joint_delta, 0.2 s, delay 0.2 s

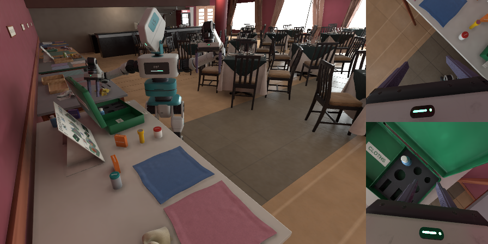R joints -27 65 63 125 82 -115 23, 304 -495 963, 28 -4 -96, -19 -98 -1, 62. L joints 129 57 -87 78 -82 112 -157, 486 400 1189, 30 0 -95, 0 -100 0, 128. Torso joints 302. Base. Camera 1729 348 1500, -87 -8 -48, -8 100 -3

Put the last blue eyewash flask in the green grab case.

R334425712412505511262503 L500500500501500500500500 B500500500
